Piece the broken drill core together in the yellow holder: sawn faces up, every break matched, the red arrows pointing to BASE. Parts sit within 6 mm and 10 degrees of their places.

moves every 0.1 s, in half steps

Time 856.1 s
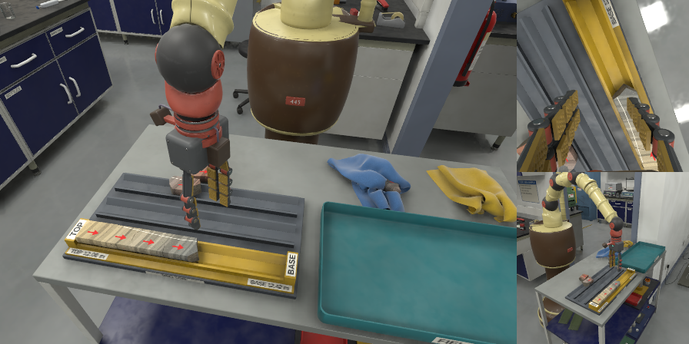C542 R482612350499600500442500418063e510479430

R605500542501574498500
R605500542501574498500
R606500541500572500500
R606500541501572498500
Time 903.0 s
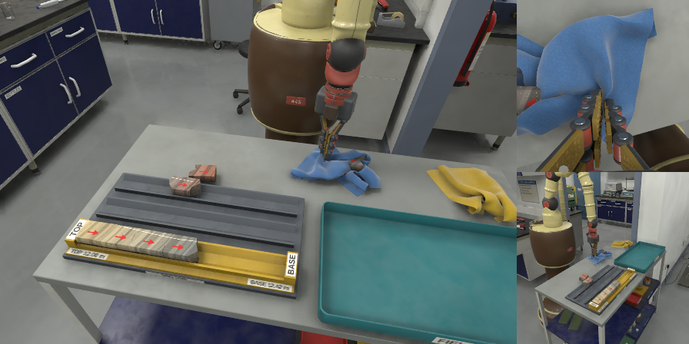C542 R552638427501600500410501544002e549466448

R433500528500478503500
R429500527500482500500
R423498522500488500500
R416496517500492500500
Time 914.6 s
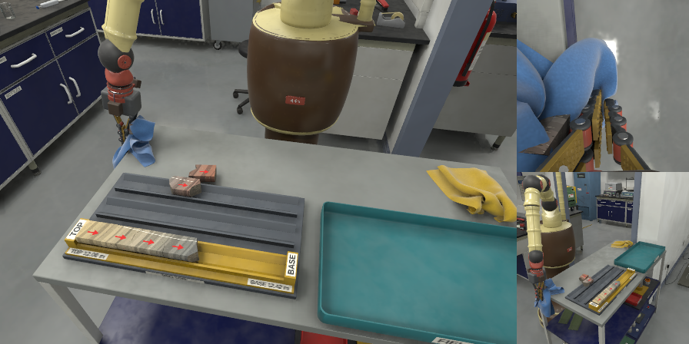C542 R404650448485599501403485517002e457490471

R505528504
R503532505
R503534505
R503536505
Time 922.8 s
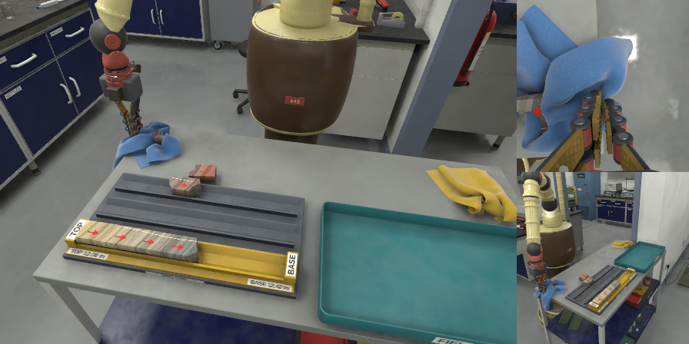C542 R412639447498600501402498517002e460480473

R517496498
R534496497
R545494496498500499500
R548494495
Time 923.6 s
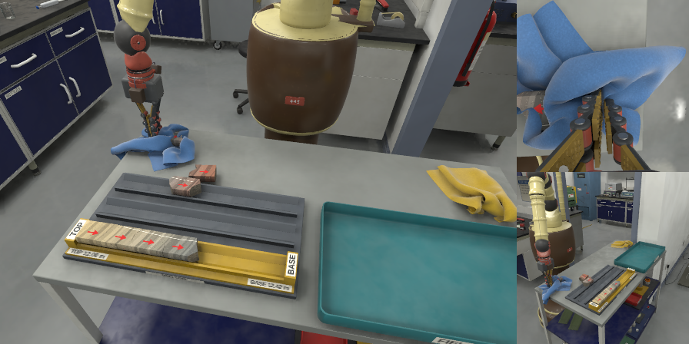C542 R428639445498600500402498517002e467475470

R549494494
R548494495
R549494494
R551496495
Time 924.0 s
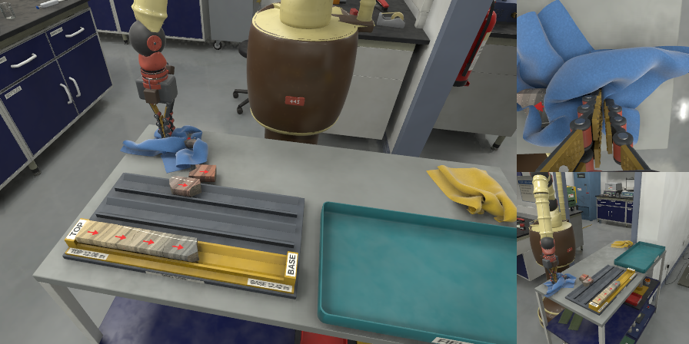C542 R437638443499600500401499517002e471473468

R543494494498500499500
R537496496
R521496499
hold
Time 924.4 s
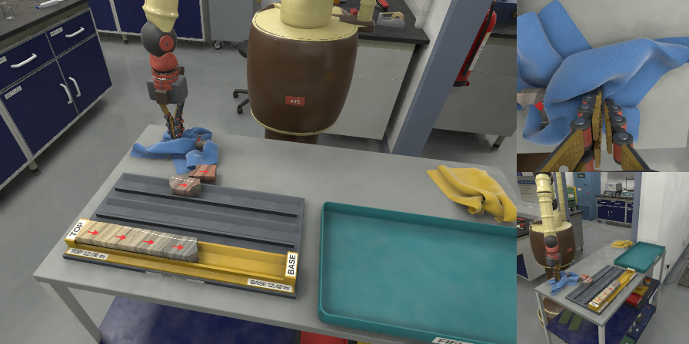C542 R444638442499600500401499517002e475471466

hold
hold
hold
R503496500500500500518
hold
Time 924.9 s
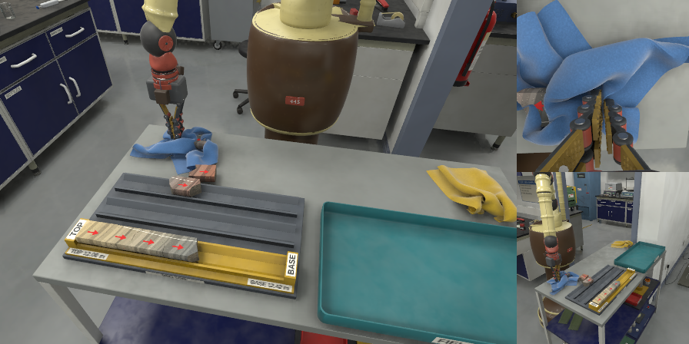C542 R444638442500600500401500517002e474471466

R502496501
hold
hold
hold
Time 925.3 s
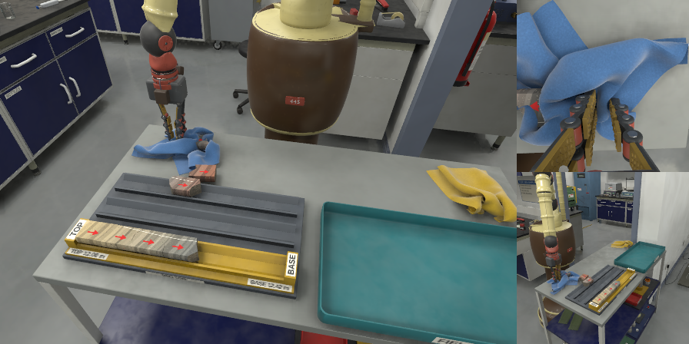C542 R444638442500600500401500517020e474471466

R503496503500500500540
R503484503
R503468503
R507446501500506500500
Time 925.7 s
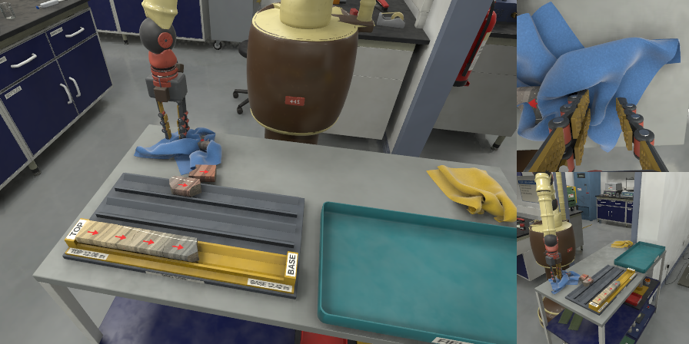C542 R444635442500600500401500517039e476469467

R513432500500514500500
R524440499500536500500
R538466498500562500500
R547488497500578500500
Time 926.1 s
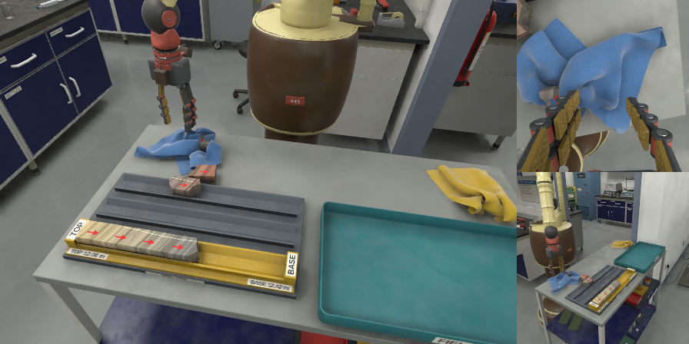C542 R448625442499600500406500535060e483460470

R547498497500582500500
R547498497498582499500
R548498498498580499500
R548498498498580499500
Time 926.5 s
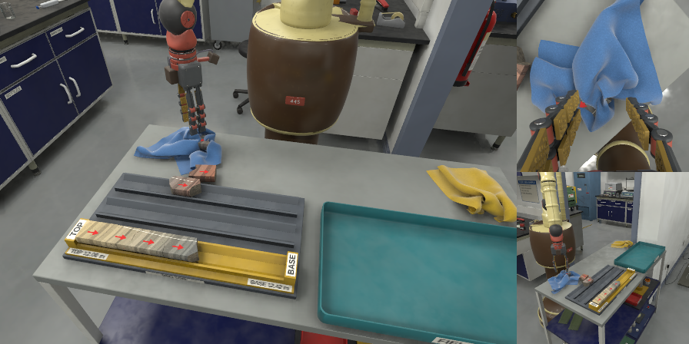C542 R458625441499600500448500585060e488459469

R548500498501582498500
R544498497500578500500
R540498499500570500500
R533498501498554499500
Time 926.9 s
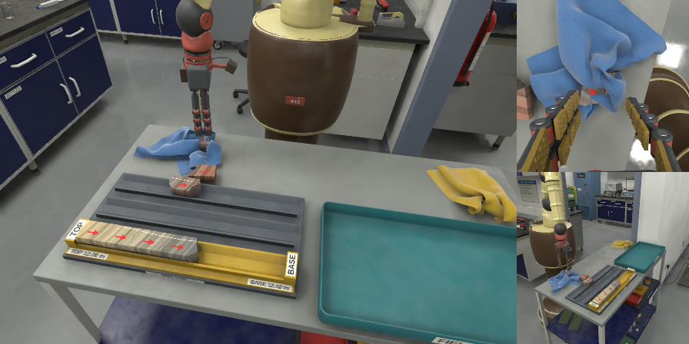C542 R466625440499600500495500600060e492458467

R523498501498538499500
R513498500498522499500
hold
hold
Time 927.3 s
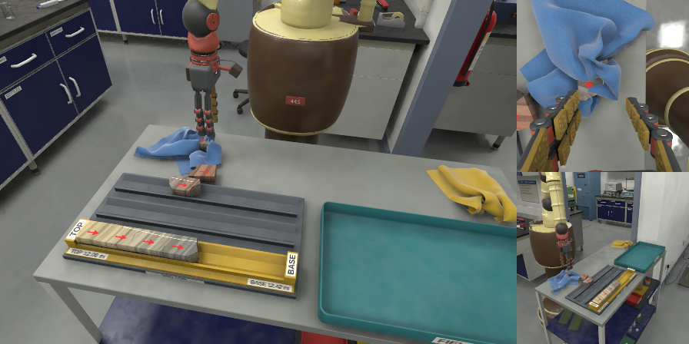C542 R470625440500600500519500598060e494457466

R493496502500512500485
R485496503500528500500
R473496501500548500500
R463496501500564500500
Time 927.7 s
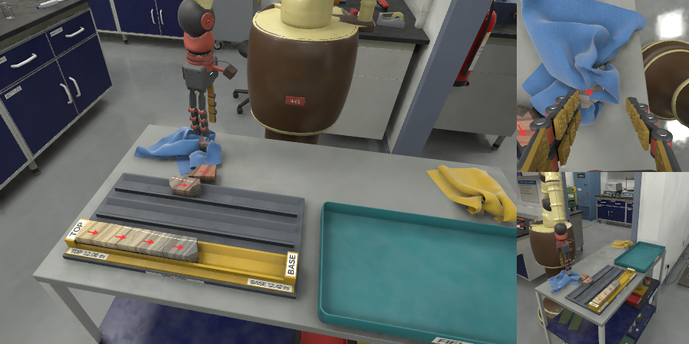C542 R467625440500600500538500592060e492458467

R456494503500574500500
R455496504502580501500
R452496502502582501500
R451496504499584502500
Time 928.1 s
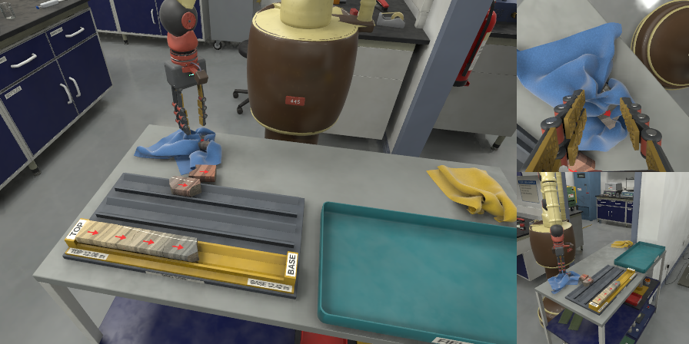C542 R457625440500600501582499557045e487460468

R451494504499584502500
R454496506502582501500
R458500504502576501500
R463510504500568500500
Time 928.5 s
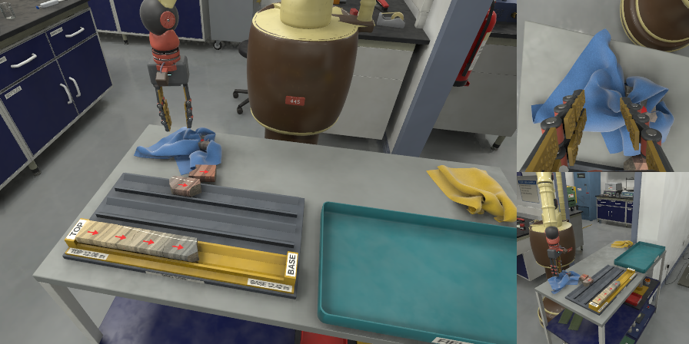C542 R446625441501600501600499502045e482462470

R476524501499544502500
R490538502500520503500
R499544502
R502540501
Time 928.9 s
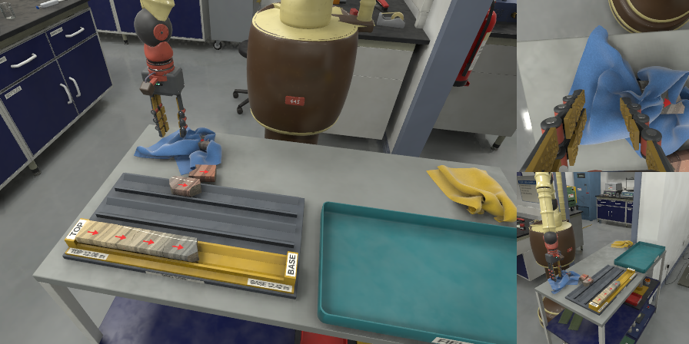C542 R443633441501600501598500480045e477468468

R502536501
R502532501499500502460
R502522501499500502460
R502512501500500500460
